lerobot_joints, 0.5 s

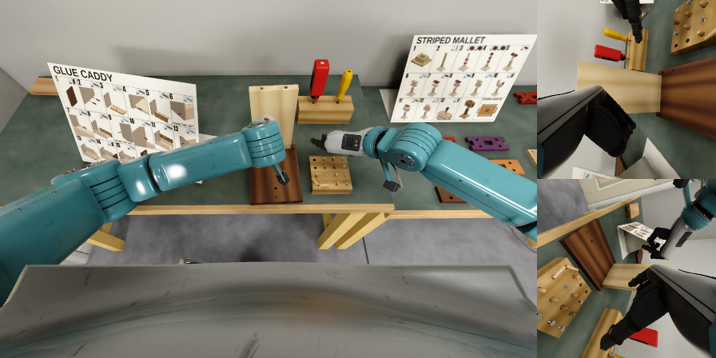R joints 29 50 -52 112 39 -37 -39, 474 -177 967, 63 -10 -77, 16 99 0, 71, tips 15 -11 123, 15 105 124, 6 43 74. L joints 48 12 -75 97 -1 -91 34, 477 42 973, 25 48 -84, -89 47 0, 0, tips 21 -44 80, 18 -45 123, 6 -44 74. Torso joints 434. Base. Head 0 62. Camera 96 0 1472, 47 0 -88, 0 -100 0
{"right_j1.pos": 29.1, "right_j2.pos": 50.1, "right_j3.pos": -51.9, "right_j4.pos": 112.0, "right_j5.pos": 39.1, "right_j6.pos": -37.0, "right_j7.pos": -39.4, "right_grip.pos": 73, "right_thumb_x.pos": 15.0, "right_thumb_y.pos": -11.4, "right_thumb_z.pos": 123.3, "right_index_x.pos": 15.1, "right_index_y.pos": 105.0, "right_index_z.pos": 123.9, "right_middle_x.pos": 5.9, "right_middle_y.pos": 43.3, "right_middle_z.pos": 74.4, "left_j1.pos": 48.1, "left_j2.pos": 11.6, "left_j3.pos": -75.3, "left_j4.pos": 97.1, "left_j5.pos": -0.8, "left_j6.pos": -91.3, "left_j7.pos": 33.8, "left_grip.pos": 0, "left_thumb_x.pos": 21.0, "left_thumb_y.pos": -43.8, "left_thumb_z.pos": 80.3, "left_index_x.pos": 18.0, "left_index_y.pos": -45.0, "left_index_z.pos": 123.5, "left_middle_x.pos": 6.3, "left_middle_y.pos": -43.8, "left_middle_z.pos": 74.2, "t1.pos": 434.5, "forward.pos": 0.0, "left.pos": 0.0, "turn_left.pos": 0.0, "pan.pos": -0.1, "tilt.pos": 61.9}

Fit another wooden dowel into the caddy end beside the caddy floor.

{"right_j1.pos": 30.5, "right_j2.pos": 51.5, "right_j3.pos": -53.6, "right_j4.pos": 113.0, "right_j5.pos": 37.9, "right_j6.pos": -36.1, "right_j7.pos": -37.1, "right_grip.pos": 74, "right_thumb_x.pos": 15.0, "right_thumb_y.pos": -12.3, "right_thumb_z.pos": 123.4, "right_index_x.pos": 15.4, "right_index_y.pos": 105.3, "right_index_z.pos": 124.2, "right_middle_x.pos": 5.8, "right_middle_y.pos": 43.3, "right_middle_z.pos": 74.3, "left_j1.pos": 40.8, "left_j2.pos": 9.6, "left_j3.pos": -67.1, "left_j4.pos": 98.1, "left_j5.pos": -8.1, "left_j6.pos": -91.0, "left_j7.pos": 26.0, "left_grip.pos": 0, "left_thumb_x.pos": 21.8, "left_thumb_y.pos": -44.8, "left_thumb_z.pos": 80.3, "left_index_x.pos": 17.8, "left_index_y.pos": -46.6, "left_index_z.pos": 123.7, "left_middle_x.pos": 5.7, "left_middle_y.pos": -43.6, "left_middle_z.pos": 74.8, "t1.pos": 406.3, "forward.pos": 0.0, "left.pos": 0.1, "turn_left.pos": 0.0, "pan.pos": -0.1, "tilt.pos": 61.9}
